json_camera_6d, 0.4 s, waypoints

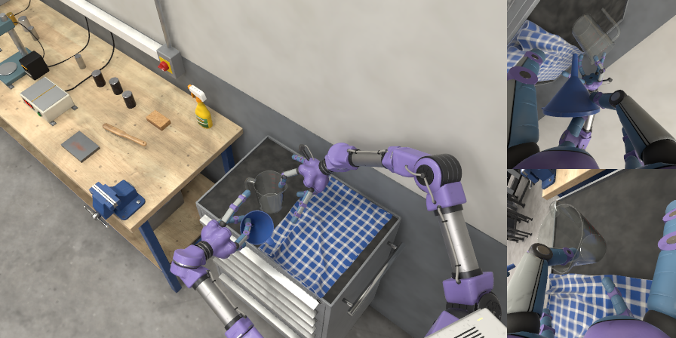R 146 78 1837, -61 44 66, 79 39 46, 70, tips 0 -45 179, 146 0 157, 0 45 179, -147 0 157. L -31 175 1610, 64 -41 65, -76 -42 49, 0, tips 0 8 178, 115 0 177, 0 -8 178, -116 0 176. Camera 1640, -7 -59 -81
{"right": {"position": [0.146, 0.078, 1.837], "rotation": [0.058, -0.807, 0.588, 0.794, 0.394, 0.462], "gripper": 0.070, "thumb": [0.000, -0.045, 0.179], "index": [0.146, 0.000, 0.157], "middle": [0.000, 0.045, 0.179], "ring": [-0.147, 0.000, 0.157]}, "left": {"position": [-0.031, 0.175, 1.610], "rotation": [-0.073, 0.808, 0.585, -0.763, -0.423, 0.488], "gripper": 0.000, "thumb": [0.000, 0.008, 0.178], "index": [0.115, 0.000, 0.177], "middle": [0.000, -0.008, 0.178], "ring": [-0.116, 0.000, 0.176]}}

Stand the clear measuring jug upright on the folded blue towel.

{"right": {"position": [0.163, 0.076, 1.835], "rotation": [0.058, -0.811, 0.582, 0.823, 0.369, 0.432], "gripper": 0.070, "thumb": [0.000, -0.045, 0.179], "index": [0.146, 0.000, 0.157], "middle": [-0.001, 0.044, 0.179], "ring": [-0.146, 0.000, 0.157]}, "left": {"position": [-0.030, 0.175, 1.610], "rotation": [-0.073, 0.808, 0.585, -0.763, -0.423, 0.489], "gripper": 0.000, "thumb": [0.000, -0.003, 0.170], "index": [0.115, 0.000, 0.177], "middle": [-0.002, 0.013, 0.164], "ring": [-0.116, 0.000, 0.177]}}
